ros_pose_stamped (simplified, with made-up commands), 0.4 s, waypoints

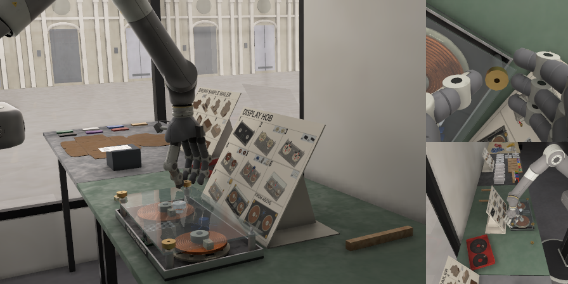R 584 -10 936, 0 0 -100, 92 39 0, 33, tips 0 -29 175, 30 26 178, 0 27 178, -30 26 178. Base. Camera -5 -1200 1292, 49 85 -19, 86 -50 -4
pose: {position: {x: 0.5838, y: -0.0097, z: 0.9362}, orientation: {x: 0.553, y: 0.833, z: 0.000, w: 0.001}}
gripper: {position: 0.0325}
thumb: {thumb_x: 0.0000, thumb_y: -0.0292, thumb_z: 0.1754}
index: {index_x: 0.0303, index_y: 0.0262, index_z: 0.1780}
middle: {middle_x: 0.0000, middle_y: 0.0266, middle_z: 0.1783}
ring: {ring_x: -0.0303, ring_y: 0.0259, ring_z: 0.1777}
base: {forward: 0.0000, left: 0.0000, turn_left: 0.000}

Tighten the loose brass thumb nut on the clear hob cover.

pose: {position: {x: 0.5834, y: -0.0102, z: 0.9355}, orientation: {x: 0.139, y: 0.990, z: 0.000, w: 0.001}}
gripper: {position: 0.0329}
thumb: {thumb_x: 0.0000, thumb_y: -0.0292, thumb_z: 0.1755}
index: {index_x: 0.0303, index_y: 0.0262, index_z: 0.1777}
middle: {middle_x: 0.0000, middle_y: 0.0265, middle_z: 0.1784}
ring: {ring_x: -0.0303, ring_y: 0.0262, ring_z: 0.1778}
base: {forward: -0.0003, left: 0.0000, turn_left: 0.000}
